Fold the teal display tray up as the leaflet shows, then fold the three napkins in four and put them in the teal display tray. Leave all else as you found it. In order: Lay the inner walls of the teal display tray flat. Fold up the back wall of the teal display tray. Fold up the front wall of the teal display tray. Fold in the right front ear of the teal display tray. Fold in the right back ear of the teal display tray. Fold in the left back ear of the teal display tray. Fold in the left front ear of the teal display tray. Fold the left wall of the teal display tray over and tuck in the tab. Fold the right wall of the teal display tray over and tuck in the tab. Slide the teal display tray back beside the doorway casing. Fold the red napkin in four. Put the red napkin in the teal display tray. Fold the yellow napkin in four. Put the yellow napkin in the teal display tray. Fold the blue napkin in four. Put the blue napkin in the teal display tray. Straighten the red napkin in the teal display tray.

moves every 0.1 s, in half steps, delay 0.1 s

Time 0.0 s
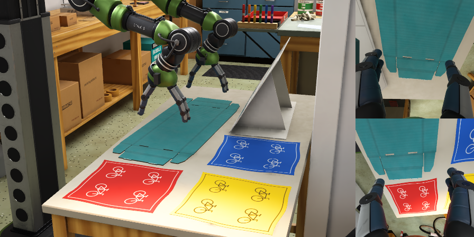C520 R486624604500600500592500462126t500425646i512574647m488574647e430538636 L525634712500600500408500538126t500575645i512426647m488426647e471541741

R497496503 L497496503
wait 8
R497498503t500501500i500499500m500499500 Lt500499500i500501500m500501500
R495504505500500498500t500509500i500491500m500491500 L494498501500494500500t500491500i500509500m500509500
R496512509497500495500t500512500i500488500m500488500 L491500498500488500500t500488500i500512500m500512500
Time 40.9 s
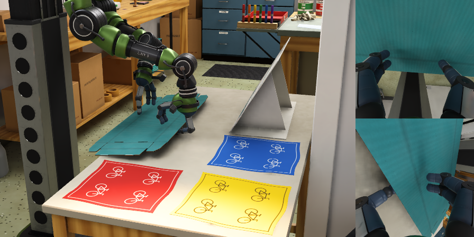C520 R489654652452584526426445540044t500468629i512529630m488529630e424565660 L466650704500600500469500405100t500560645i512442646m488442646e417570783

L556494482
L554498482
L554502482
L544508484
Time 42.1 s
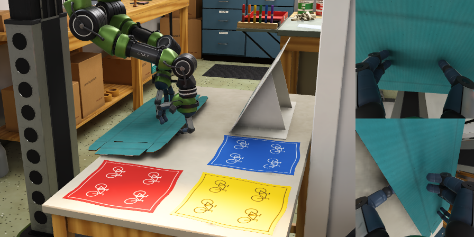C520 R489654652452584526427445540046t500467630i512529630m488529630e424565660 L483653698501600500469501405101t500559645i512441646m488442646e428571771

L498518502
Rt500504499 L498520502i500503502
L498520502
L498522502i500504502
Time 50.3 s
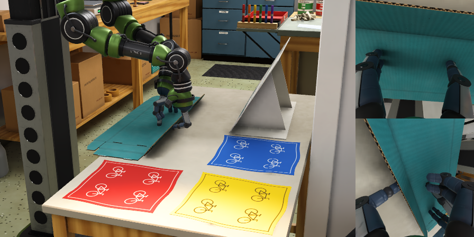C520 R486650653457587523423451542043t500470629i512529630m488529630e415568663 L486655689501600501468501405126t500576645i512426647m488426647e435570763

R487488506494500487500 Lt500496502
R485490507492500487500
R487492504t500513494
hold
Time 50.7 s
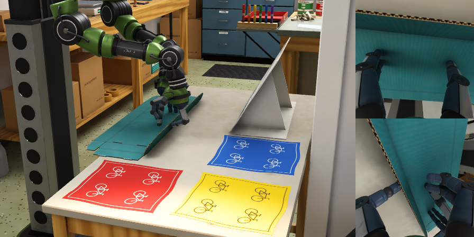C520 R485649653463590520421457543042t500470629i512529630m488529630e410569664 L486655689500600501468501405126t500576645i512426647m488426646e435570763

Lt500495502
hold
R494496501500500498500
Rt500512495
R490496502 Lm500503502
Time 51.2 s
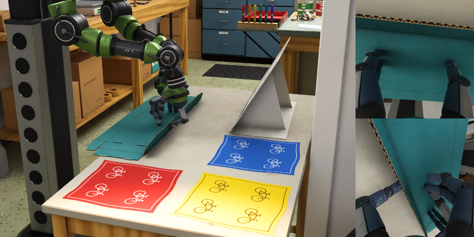C520 R484649653464591520420459543042t500470629i512529630m488529630e408569664 L486655689500600501468501405126t500576645i512426647m488426646e435570763

R484496503497500496500 Li500509503
R480496504497500494500t500511495 Lt500494503
R478496504497500494500
R476496504497500494500t500511496
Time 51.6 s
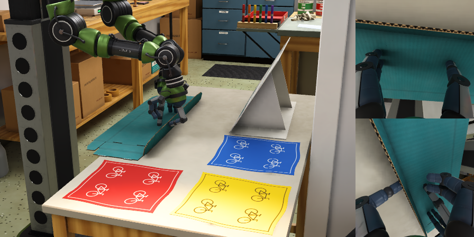C520 R483649654466592519419461544042t500470629i512529630m488529630e405570665 L486655689500600501468501405126t500576645i512426647m488426647e435570763

R476496504497500494500 Lt500494502
R476498504495500495500t500510496
R476500504495500495500 Lm500504501
R477502506497500494500
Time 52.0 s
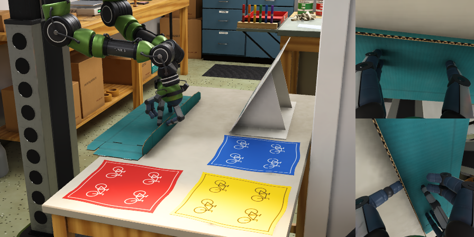C520 R481648654469594517418465544042t500470629i512529630m488529630e401571666 L486655688500600501468501405126t500576645i512426647m488426647e435570763

R477502506497500494500 Lt500493503
Rt500510496 Lm500504501
R484502503
hold
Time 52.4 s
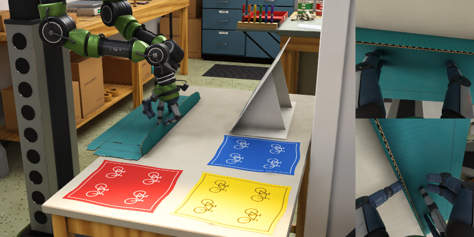C520 R479648655472595515416468544042t500470629i512529630m488529630e397571666 L486655688500600501468501405126t500576645i512426647m488426646e435570763

Rt500509497
hold
Lt500492503
R490504500
R496502499
R501502496t500508497 Li500509503m500504502
R509502494 L499528504
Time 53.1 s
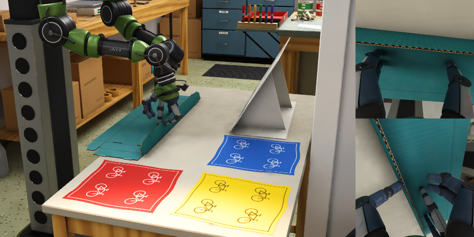C520 R479648655471595515416468544042t500471629i512529630m488529630e397571666 L486655688501600501468501405126t500576645i512426646m488426646e435570763

R513504492 Lt500492504
R515506491t500506498
R515508491
R513508494t500504499
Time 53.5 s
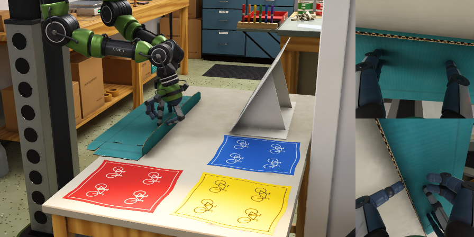C520 R482649654471594515417467544040t500473628i512529630m488529630e401571666 L486655688500600501468501405126t500575646i512426646m488426646e435570763

R509508494t500502500 Lt500492503
Rt500501500
R500504498500502500500t500500501
Rt500500501 Lt500492503m500505502
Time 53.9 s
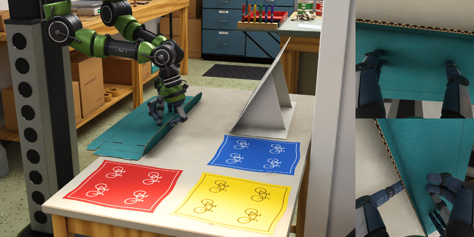C520 R484650653471595515417468545040t500473628i512529630m488529630e403570665 L486655688500600500468501405126t500575646i512426646m488426646e435570763

Rt500499501
Rt500499500
Rt500499500
Li500510503
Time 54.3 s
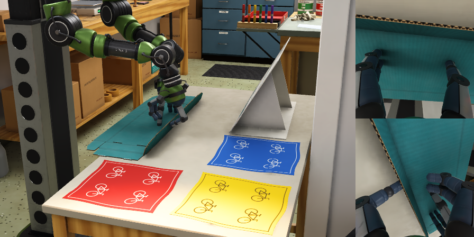C520 R484649653472595515417468545043t500470629i512529630m488529630e403570665 L486655688500600501468501405126t500575646i512426646m488425646e435570763

hold
Rt500501500
R494502499
R488500502
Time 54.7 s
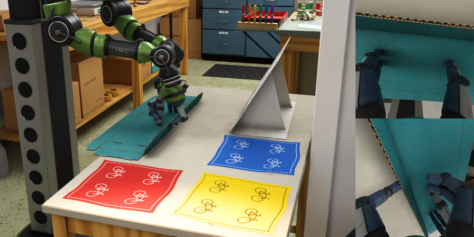C520 R484649653472595515417468545044t500469630i512529630m488529630e403570665 L486655688500600501468501405126t500575646i512426646m488426646e435570763

R482498503 Li500510504m500506503
R475498507
R471498509
R467502510500500500500t500505499 Lm500506502
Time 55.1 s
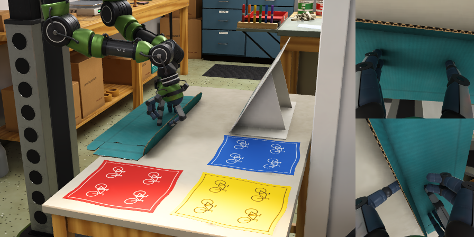C520 R482648654472595515417468545047t500466630i512529630m488529630e400571666 L486655688500600501468501405126t500575646i512426647m488426647e435570763

R467506510497500496500
R469508510497500494500t500507498
R471510509495500493500
R473512507t500508498
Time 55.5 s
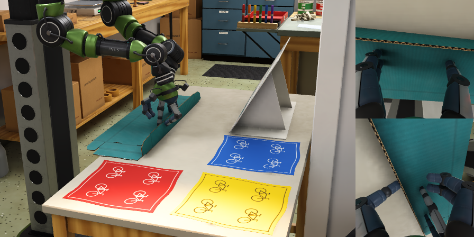C520 R479648655475596514416471545047t500465630i512529630m488529630e396571666 L486655688500600501468501405126t500575646i512426647m488426647e435570763

R475514507497500496500t500509498
R477514506497500496500t500510498
R479514506t500511498 Lm500506502
Lt500491502
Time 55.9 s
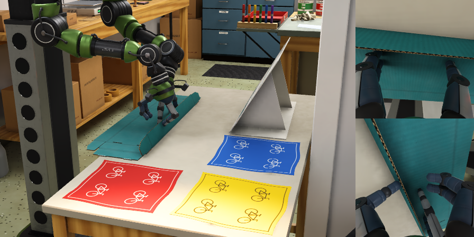C520 R477649656479597511414476546047t500465630i512529630m488529630e391571667 L486655688500600501468501405126t500575646i512426647m488426647e435570763

Rt500512497
Rt500512497 Lt500491503
Rt500513497
Lm500507502
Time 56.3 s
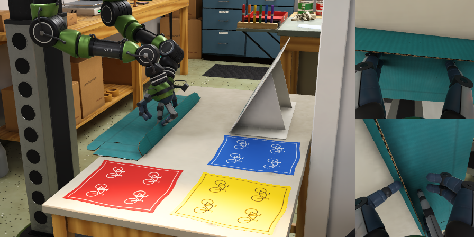C520 R476650656480597511414477546046t500466630i512529630m488529630e389571667 L486655688501600501468501405126t500575645i512426647m488426646e435570763

Rt500513497
R490504502t500513496 Lt500491504
R496500499t500514496
R503498495
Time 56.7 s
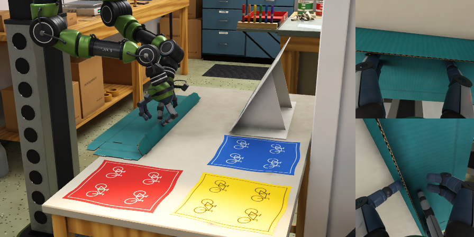C520 R476650656480597511414477546045t500468630i512529630m488529630e390571667 L486655688501600501468501405126t500575645i512426647m488426646e435570763

R511496494503502506500 Lt500491504m500506503
R517498491503502508500 Li500510503
R521500490503500508500
R523504490503500508500t500506498
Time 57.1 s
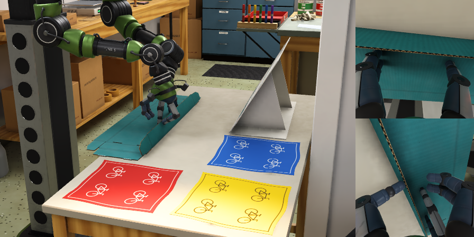C520 R479649654477597512415474546038t500474628i512529630m488529630e393571667 L486655688501600501468501405126t500575645i512426647m488426647e435570763

R521506490503500506500t500503499
R517508493t500501500
R513510496t500499500
Rt500497501
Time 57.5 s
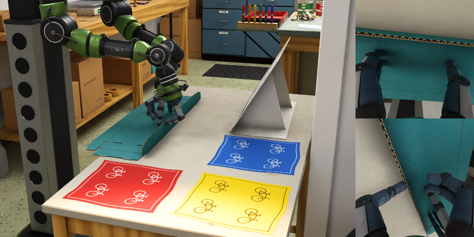C520 R483649653475596514416471545036t500476627i512529630m488529630e400571666 L486655688501600501468501405126t500575645i512426647m488426647e435570763

Rt500496501
Rt500496501 Lm500507502
Rt500497501
Rt500497501
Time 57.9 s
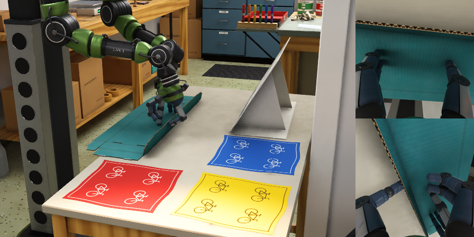C520 R484650653475596514416471546041t500471629i512529630m488529630e401571666 L486655688501600501468501405126t500575645i512426647m488426647e435570763

hold
Rt500499501
hold
hold
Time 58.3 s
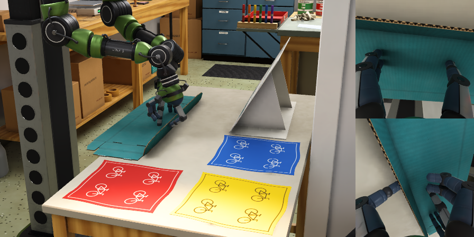C520 R484650653475596514416471545045t500468630i512529630m488529630e401571666 L486655688501600501468501405126t500575645i512426647m488426646e435570763

Rt500502500 Li500509504
hold
R506504497
R509506496t500503499 Li500509503m500506503
R513508496
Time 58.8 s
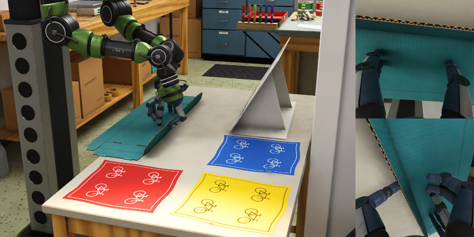C520 R484650653475596514416471545045t500468630i512529630m488529630e401570666 L486655688501600501468501405126t500575646i512426647m488426646e435570763

R513508496
R511508496
R508508497 Li500508503m500506502
hold
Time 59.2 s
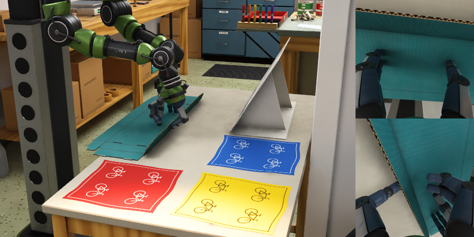C520 R485651652474596514416471545043t500470629i512529630m488529630e403570665 L486655688501600501468501405126t500575646i512426647m488426647e435570763

hold
Rt500499500
Li500508502m500506502
hold
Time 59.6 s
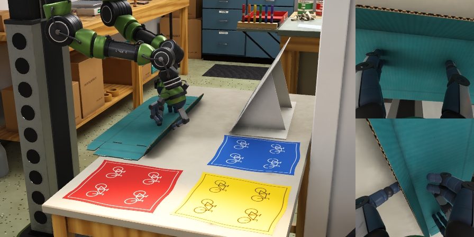C520 R486652652475596514416471546042t500470629i512529630m488529630e403570665 L486655688501600501468501405126t500575646i512426647m488426647e435570763

hold
hold
R504502497
R504504497
hold
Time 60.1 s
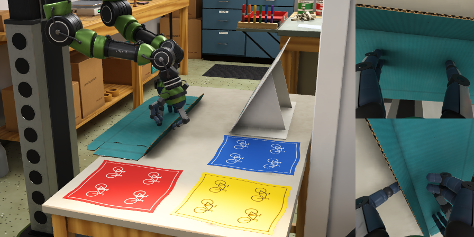C520 R486652652475596514416471546043t500469629i512529630m488529630e404570665 L486655688501600501468501405126t500575646i512426646m488426647e435570763

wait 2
L497524507i500507503
L497520507
L497510507506500499500
L497500505
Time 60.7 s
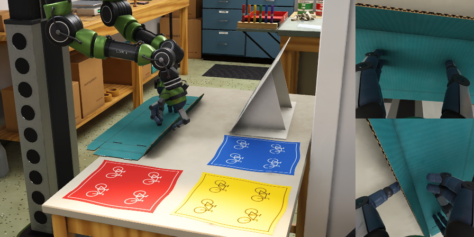C520 R486652652475596514416471546043t500469629i512529630m488529630e404570665 L486655688501600501468501405126t500575646i512427647m488427647e435570763

L493492505504500499500m500505501
L489488506i500505502m500503501
L482490511t500494502i500501501m500499500
L476492512t500498500i500495498m500495498
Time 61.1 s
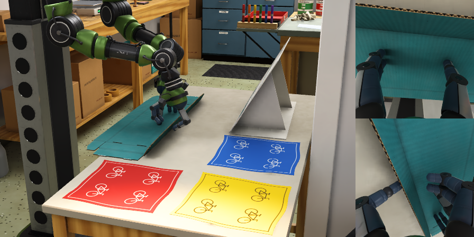C520 R487652652474596514416471545043t500469629i512529630m488529630e404570665 L485653689500600502467502405119t500568648i512433649m488431648e433571765

L472496513t500504498i500494497
R498500500 L472498511t500507497
L471502509t500507498
L475506509m500499500
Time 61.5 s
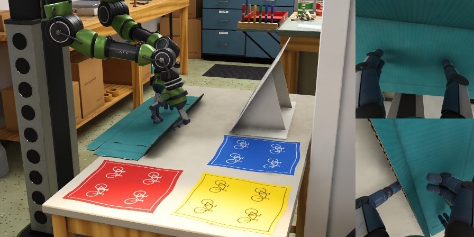C520 R486652652474596514416471545043t500469629i512529630m488529630e404570665 L481652691501600502468503405126t500570647i512428647m488427647e431571767

L483508505t500502499i500499500
L491512504
L496514503
L498514502
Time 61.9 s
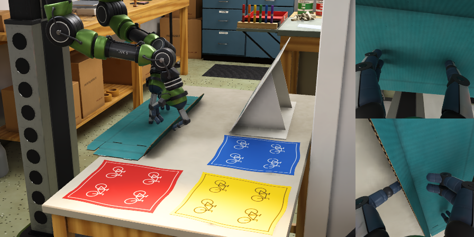C520 R486652652474596514416471545043t500469629i512529630m488529630e404570665 L478654691501600503467503405126t500575646i512426646m488426646e429571769

L498516502
L498518500
L498520500
L498522500
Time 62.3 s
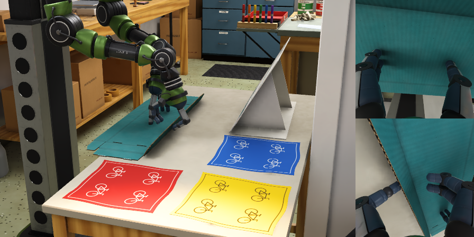C520 R486652652474596514416471545043t500469629i512529630m488529630e404570665 L478655691500600501467501405126t500575645i512425646m488425646e430571768

L498522502t500500501
L498524502t500500501i500502501m500502501
R494496501 Li500503501
R487490504500502500500 Lm500503501
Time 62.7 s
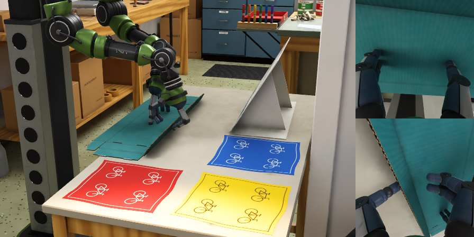C520 R486652652475596514416471546043t500469629i512529630m488529630e404570665 L478655691500600500467500406126t500575646i512424646m488424646e430571768

R479486506
R475486507 Li500504502m500504502
R471488509
R469494510500500498500t500503499
